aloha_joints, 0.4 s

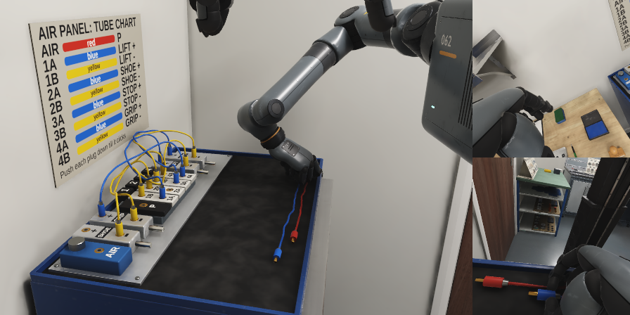R joints 38 88 -68 119 102 -90 -102, 300 -394 0, -15 -38 -91, -84 54 -8, 0, tips 17 35 108, 25 58 108, 6 44 67, -13 41 59. L joints 70 128 -43 114 -63 72 -165, 420 332 441, 0 0 -100, -100 0 0, 96, tips 17 13 122, 29 -106 123, 6 -107 125, -18 -107 121. Torso joints 795. Base. Camera 460 652 453, 1 -94 -35, -100 -1 0
[1.214, 2.242, -0.749, 1.982, -1.093, 1.264, -2.875, 1.00, 0.017, 0.013, 0.122, 0.029, -0.106, 0.123, 0.006, -0.107, 0.125, -0.018, -0.107, 0.121, 0.664, 1.533, -1.193, 2.074, 1.772, -1.578, -1.772, 0.00, 0.017, 0.035, 0.108, 0.025, 0.058, 0.108, 0.006, 0.044, 0.067, -0.013, 0.041, 0.059, 0.795, 0.000, 0.000, 0.000]

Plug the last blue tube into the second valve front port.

[1.215, 2.246, -0.752, 1.983, -1.090, 1.262, -2.878, 1.00, 0.017, 0.013, 0.122, 0.029, -0.106, 0.123, 0.006, -0.107, 0.125, -0.018, -0.107, 0.121, 0.673, 1.561, -1.178, 2.099, 1.791, -1.589, -1.767, 0.00, 0.018, 0.038, 0.106, 0.025, 0.054, 0.107, 0.006, 0.044, 0.066, -0.013, 0.041, 0.059, 0.795, 0.000, 0.000, 0.000]
